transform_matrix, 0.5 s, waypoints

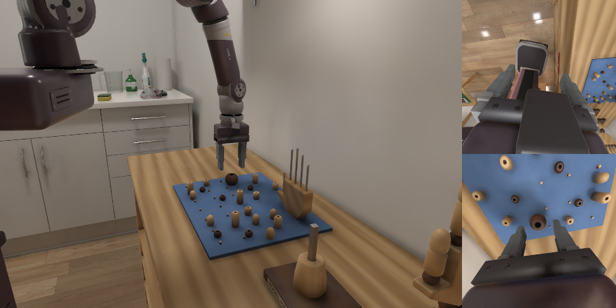R 317 -517 76, 0 1 -100, -24 97 1, 56. L 347 -48 276, 0 0 -100, 0 -100 0, 94. Base. Camera -555 -450 394, 95 -7 -31, -8 -100 0
right matrix: -0.971 -0.238 -0.004 0.317 -0.238 0.971 0.009 -0.517 0.001 0.010 -1.000 0.076; gripper: 0.056
left matrix: 1.000 0.000 0.001 0.347 0.000 -1.000 0.000 -0.048 0.001 0.000 -1.000 0.276; gripper: 0.094
base: 0.000 0.000 0.000

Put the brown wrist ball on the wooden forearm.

right matrix: -0.971 -0.239 -0.004 0.322 -0.239 0.971 0.009 -0.519 0.002 0.010 -1.000 0.031
left matrix: 1.000 0.000 0.002 0.347 0.000 -1.000 -0.001 -0.048 0.002 0.001 -1.000 0.276
base: 0.000 0.000 0.001
